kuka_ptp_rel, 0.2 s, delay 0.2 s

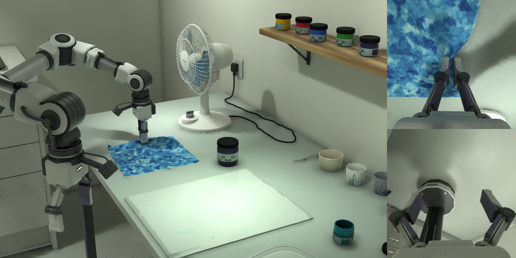R joints 133 0 56 0 -77 0, 679 -246 239, 0 -1 -100, 0 -100 1, 96. L joints 163 76 95 -78 -71 -133, 430 622 27, 0 0 -100, -67 75 0, 4. Torso joints 513. Camera 1234 -1062 806, -32 87 -37, 94 33 -2

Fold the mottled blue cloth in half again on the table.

R: PTP_REL {A1 -0.03, A2 -0.01, A3 -0.05, A4 0.00, A5 -0.03, A6 0.01}
L: PTP_REL {A1 -3.78, A2 -7.53, A3 -0.10, A4 7.22, A5 4.28, A6 -0.02}
L: GRIP(0.0)
